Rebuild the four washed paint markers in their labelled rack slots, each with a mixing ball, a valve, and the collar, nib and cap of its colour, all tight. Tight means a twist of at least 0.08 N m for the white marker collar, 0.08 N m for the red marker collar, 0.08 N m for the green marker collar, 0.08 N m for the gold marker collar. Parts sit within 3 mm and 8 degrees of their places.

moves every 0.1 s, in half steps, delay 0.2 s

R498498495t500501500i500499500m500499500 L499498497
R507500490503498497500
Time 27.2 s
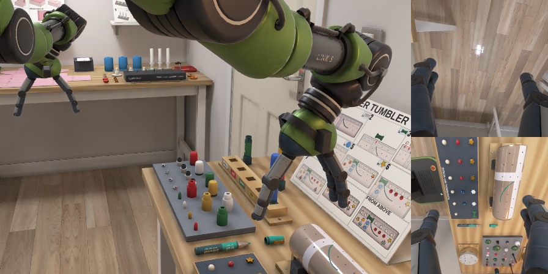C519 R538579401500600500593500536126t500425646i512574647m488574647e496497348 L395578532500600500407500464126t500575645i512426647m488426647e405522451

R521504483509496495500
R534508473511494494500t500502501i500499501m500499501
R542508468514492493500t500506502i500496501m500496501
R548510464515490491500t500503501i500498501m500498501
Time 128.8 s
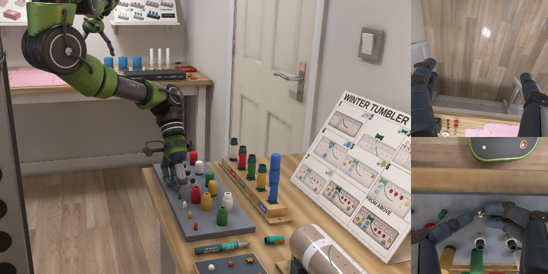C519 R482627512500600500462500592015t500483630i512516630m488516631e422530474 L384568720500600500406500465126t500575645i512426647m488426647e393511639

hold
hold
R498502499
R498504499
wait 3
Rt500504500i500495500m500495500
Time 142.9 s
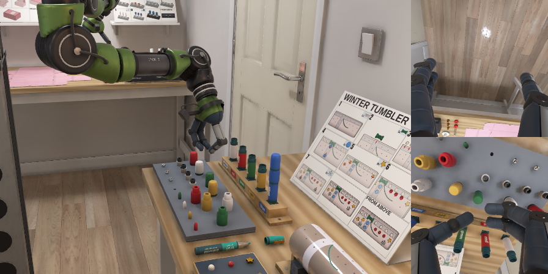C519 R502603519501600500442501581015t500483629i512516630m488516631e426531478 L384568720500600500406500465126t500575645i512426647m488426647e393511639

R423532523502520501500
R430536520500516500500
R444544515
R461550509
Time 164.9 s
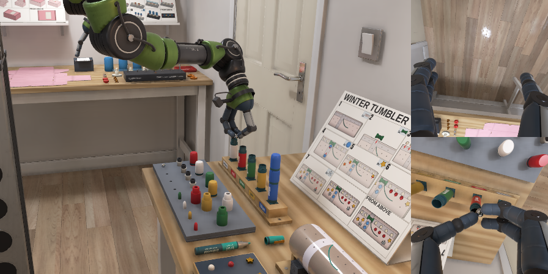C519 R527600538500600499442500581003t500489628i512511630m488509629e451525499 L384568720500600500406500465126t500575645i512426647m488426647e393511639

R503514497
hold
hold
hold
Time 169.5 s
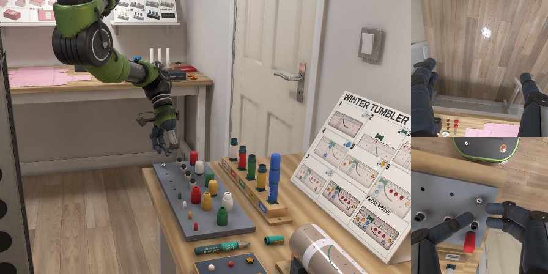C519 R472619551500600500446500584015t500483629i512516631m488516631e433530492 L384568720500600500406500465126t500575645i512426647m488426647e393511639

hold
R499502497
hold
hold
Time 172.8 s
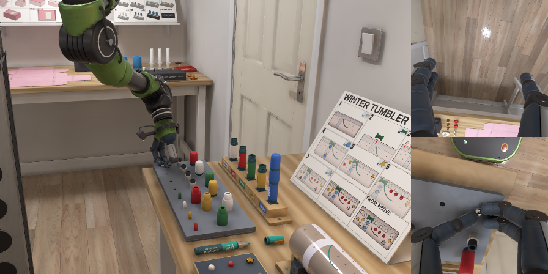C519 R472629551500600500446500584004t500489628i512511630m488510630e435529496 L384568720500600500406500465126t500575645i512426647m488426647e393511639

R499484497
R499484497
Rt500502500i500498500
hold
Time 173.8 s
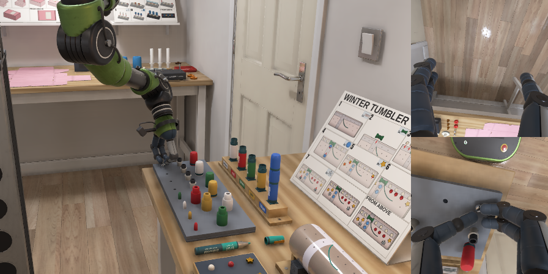C519 R472626551500600500446500584003t500489629i512509630m488509630e434529495 L384568720500600500406500465126t500575645i512426647m488426647e393511639

hold
hold
R499502497504500502500
R499506497506500502500
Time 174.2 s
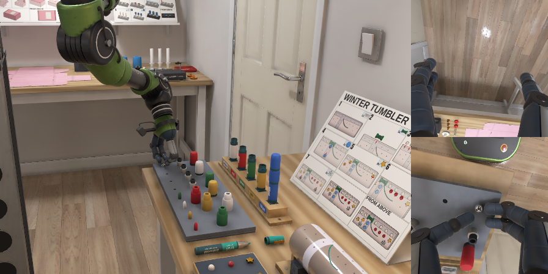C519 R472626551500600500446500584014t500484630i512515631m488515630e434529495 L384568720500600500406500465126t500575645i512426647m488426647e393511639

R497508497507500505500
R497508497508500506500
R497506497
R499506497
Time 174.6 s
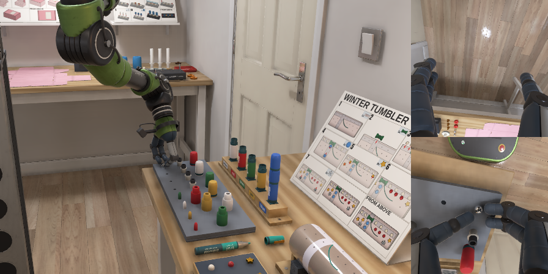C519 R472627551498600503446497584014t500484630i512515631m488515630e434529494 L384568720500600500406500465126t500575645i512426647m488426647e393511639

R499508497
R499508497
hold
hold
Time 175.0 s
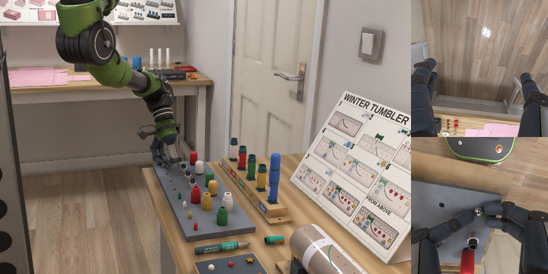C519 R472628551497600505446494584014t500484629i512515631m488515630e434529493 L384568720500600500406500465126t500575645i512426647m488426647e393511639

R498504499
hold
Rt500499502
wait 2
R496504498497500497500t500498502
R496502498493500495500
R496502498492500494500t500498502
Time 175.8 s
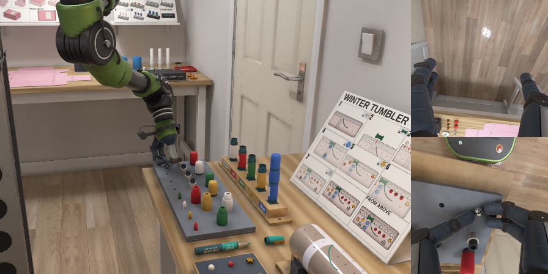C519 R472628551497600505446495584013t500485629i512515631m488515630e434529494 L384568720500600500406500465126t500575645i512426647m488426647e393511639

R497502497492500494500t500498502
R497502497493500497500t500498502
R498504495
Rt500498502
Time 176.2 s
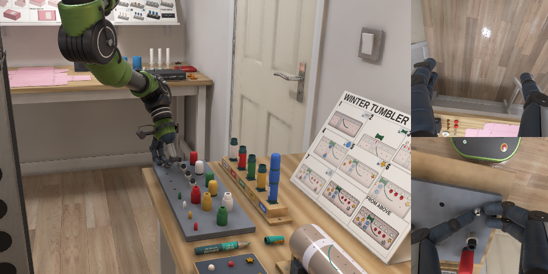C519 R472628551501600500446501584014t500484629i512515631m488515630e434529496 L384568720500600500406500465126t500575645i512426647m488426647e393511639

hold
Rt500503501i500496500m500496500
Rt500505500i500495500m500495500
Ri500495500
Rt500501499i500499499m500499499
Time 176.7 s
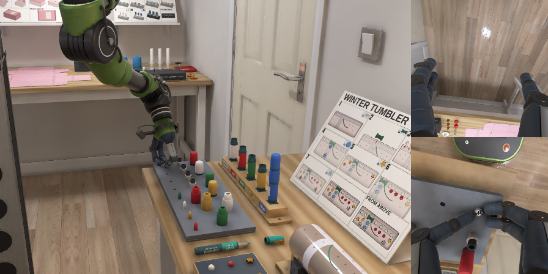C519 R472628551501600498446502584013t500485629i512515631m488515630e435529497 L384568720500600500406500465126t500575645i512426647m488426647e393511639

Rt500502499i500498499m500499499
Rm500499499
hold
hold
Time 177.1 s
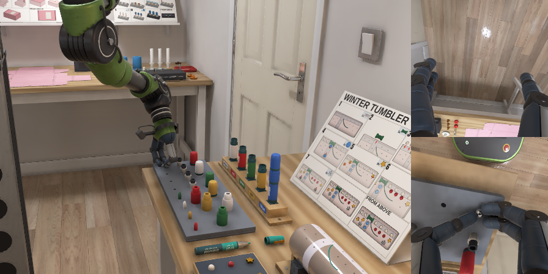C519 R472628550501600498446502584005t500488628i512511630m488511630e435529497 L384568720500600500406500465126t500575645i512426647m488426647e393511639

hold
Rt500502500m500499500
hold
Ri500498499
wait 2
R498500499
R498498499
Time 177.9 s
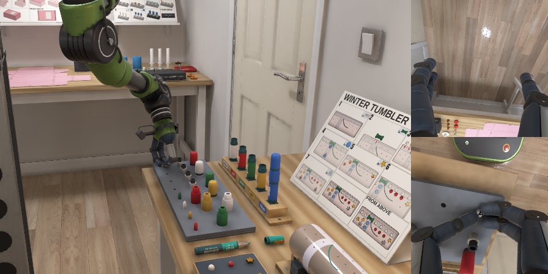C519 R472628550501600498446502584003t500489628i512511630m488509630e435529497 L384568720500600500406500465126t500575645i512426647m488426647e393511639

hold
R498498499i500497499
R498496499t500502499m500499500
R498494499
R499490497
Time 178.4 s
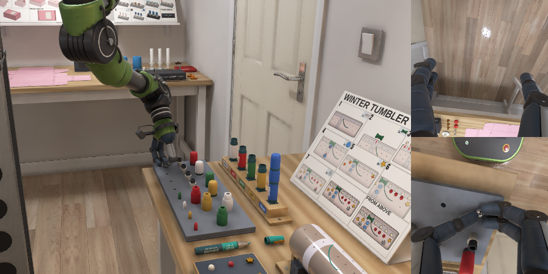C519 R472628550501600498446502584003t500489629i512511630m488509630e435529497 L384568720500600500406500465126t500575645i512426647m488426647e393511639

R499488497t500501500i500498499
R500488496m500501500
R501490498
hold
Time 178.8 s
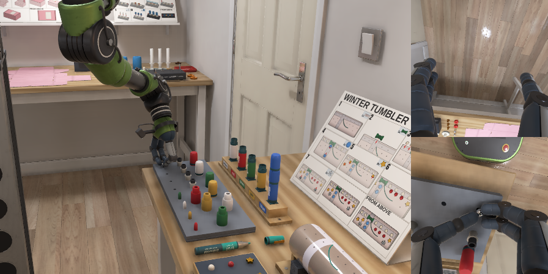C519 R472627551501600498446502584003t500490628i512511631m488508629e434529496 L384568720500600500406500465126t500575645i512426647m488426647e393511639

hold
R499498497
hold
hold
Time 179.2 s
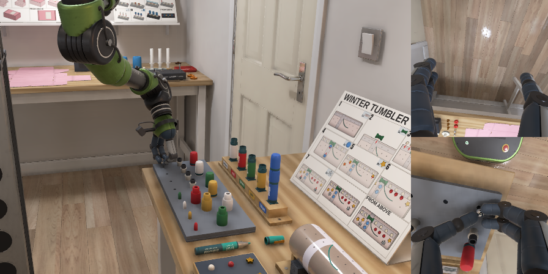C519 R472626551501600498446502584004t500489629i512511631m488509630e434529496 L384568720500600500406500465126t500575645i512426647m488426647e393511639

R499490497
R498480499
R498468499
R496462498
R498456499
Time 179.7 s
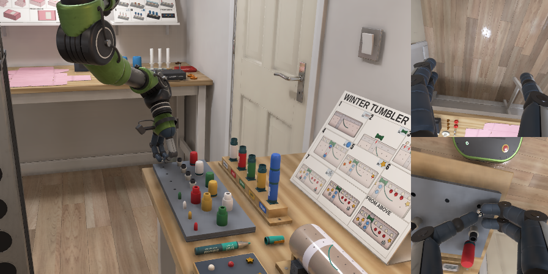C519 R472624551501600498446502584004t500489629i512511631m488509630e434529495 L384568720500600500406500465126t500575645i512426647m488426647e393511639

R501452498
R512448498
R524448499500498500500
R539450499
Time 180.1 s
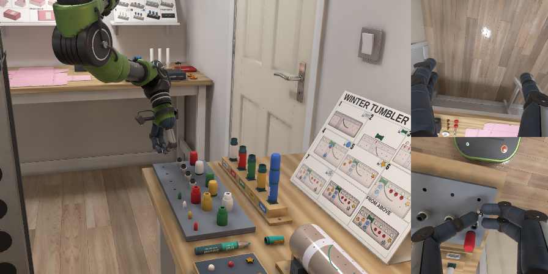C519 R472616551501600498446502584004t500489629i512511631m488509630e432530491 L384568720500600500406500465126t500575645i512426647m488426647e393511639

R552456500500498500500
R560460502
R567464500500498500500
R569466501501498498500
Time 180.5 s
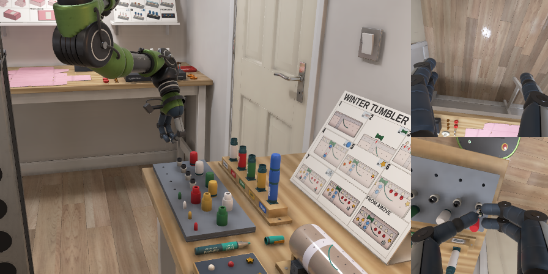C519 R479608551501600499445502584004t500489629i512511631m488509630e433530491 L384568720500600500406500465126t500575645i512426647m488426647e393511639

R571466502503496499500
R571472502
R575476504
R575484504500498500500
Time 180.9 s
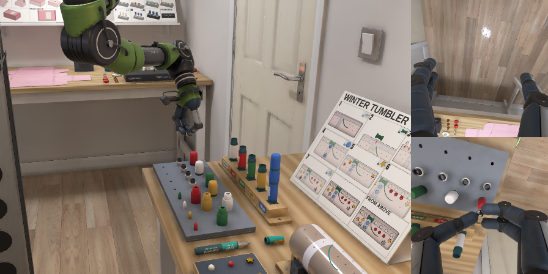C519 R491602552500600499444501583004t500489629i512511631m488509630e436529494 L384568720500600500406500465126t500575645i512426647m488426647e393511639

R574488505
R572494505500498500500
R570498504
R566500504501498498500
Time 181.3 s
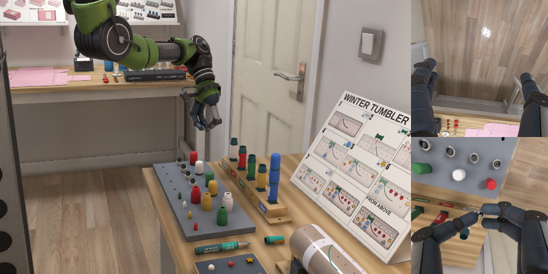C519 R504600553500600500443500582004t500489629i512511631m488509630e442527499 L384568720500600500406500465126t500575645i512426647m488426647e393511639

R561498504501498498500
R558498503
R556500502
R548504501
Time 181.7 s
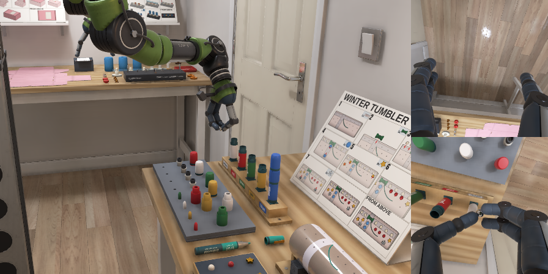C519 R516600554500600500442500582003t500489629i512511631m488509630e449524505 L384568720500600500406500465126t500575645i512426647m488426647e393511639

R540508502
R523514501
R512518498
hold
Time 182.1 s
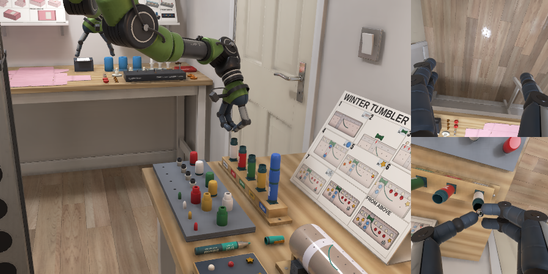C519 R524601555500600500442500582003t500489629i512511631m488509630e456521509 L384568720500600500406500465126t500575645i512426647m488426647e393511639

R499506497
hold
hold
hold
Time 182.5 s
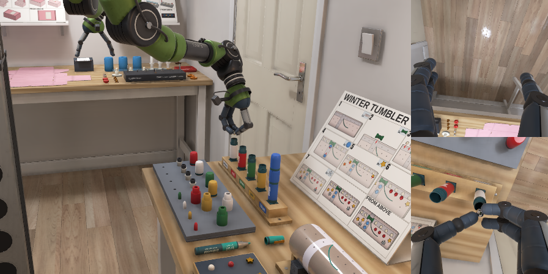C519 R525603555500600500442500582003t500489629i512511631m488509630e458520510 L384568720500600500406500465126t500575645i512426647m488426647e393511639

R499502497
R499506497
R499508497
R499510497
hold
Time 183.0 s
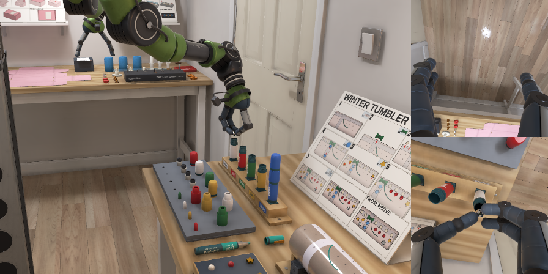C519 R525604555500600500442500582003t500489629i512511631m488509630e458520510 L384568720500600500406500465126t500575645i512426647m488426647e393511639

hold
Rt500501500i500499500
Rt500499500i500501500m500501500
Rt500498500i500502500m500503500
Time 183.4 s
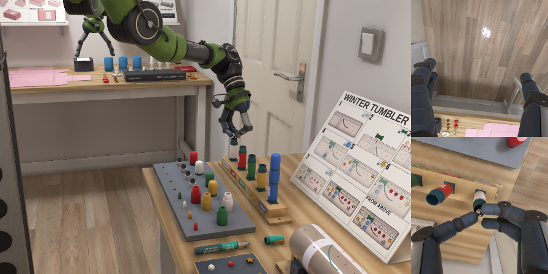C519 R525605555500600500442500582003t500489629i512511631m488509630e458520511 L384568720500600500406500465126t500575645i512426647m488426647e393511639

Rt500496500i500504500m500504500
Rt500495500i500504500m500505500
Rm500504501
Rt500497500i500502500
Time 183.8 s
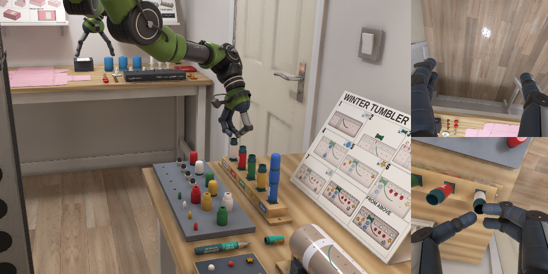C519 R525605555500600500442500582009t500487629i512513631m488512630e458520511 L384568720500600500406500465126t500575645i512426647m488426647e393511639

hold
hold
Rm500501500
hold
